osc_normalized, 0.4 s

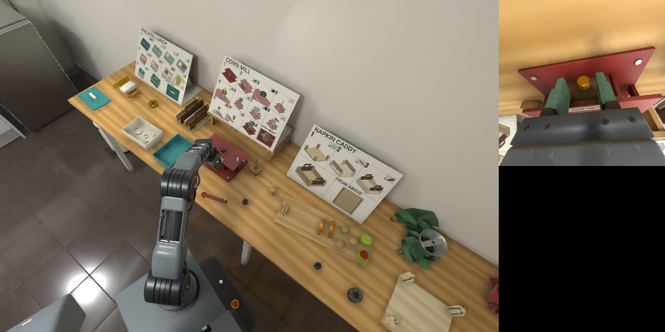R 469 -408 52, 6 -20 -98, 96 29 0, 45. Base. Camera -142 -107 1121, 39 -35 -85, -60 -80 5

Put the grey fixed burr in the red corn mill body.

[-0.183, -0.120, 0.327, -0.011, 0.094, 0.112, -0.59, 0.000, 0.000, 0.000]
